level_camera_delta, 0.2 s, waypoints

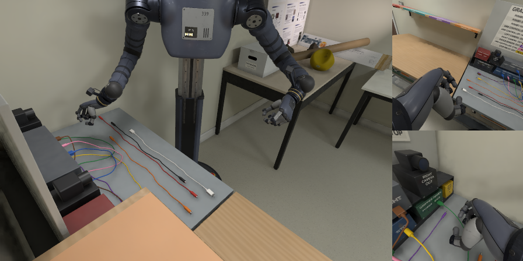R -475 642 884, -26 87 -43, -86 -1 51, 14, tips 18 27 106, 17 67 107, 7 44 74, -10 40 66, -21 39 60. L 291 492 773, -76 65 5, 8 1 100, 13, tips 17 -27 107, 17 -67 108, 6 -44 74, -10 -40 66, -21 -39 60. Base. Camera 786, 4 59 81, 100 -6 0

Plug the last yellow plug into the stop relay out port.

R537495490500485499501t501499501i500500500m500500499r500500500l500500500 L500500500500500500501t500500500i500500500m500500500r500500500l500500500 B500500500
